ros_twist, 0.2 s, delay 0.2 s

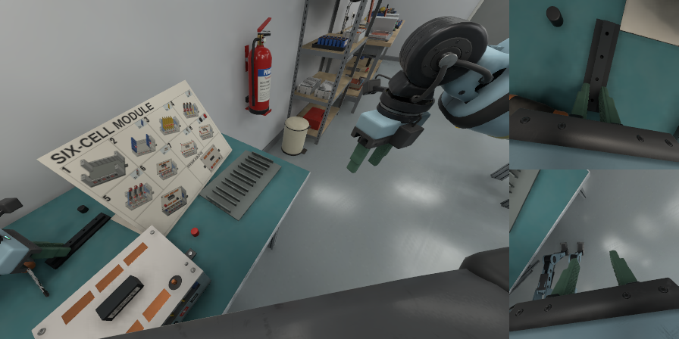R 415 -295 209, -1 -1 -100, 20 -98 0, 52. L 403 455 24, 28 -17 -94, -52 -85 0, 18. Base. Head -9 47. Camera 186 -12 477, 67 -10 -73, -15 -99 0

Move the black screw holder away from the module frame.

right_twist: {linear: {x: 0.000, y: 0.000, z: 0.000}, angular: {x: 0.00, y: 0.00, z: 0.00}}
right_gripper: {position: 0.052}
left_twist: {linear: {x: 0.004, y: 0.018, z: 0.080}, angular: {x: 0.00, y: 0.00, z: 0.00}}
left_gripper: {position: 0.000}
cmd_vel: {linear: {x: 0.000, y: 0.000}, angular: {z: 0.00}}
head: {pan: 0.00, tilt: 0.00}
